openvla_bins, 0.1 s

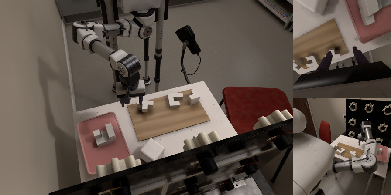R -64 24 910, -1 60 80, -99 9 -8, 65. Base. Camera 902, 1 -60 -80

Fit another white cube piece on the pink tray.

139 123 143 128 134 134 216 128 128 128
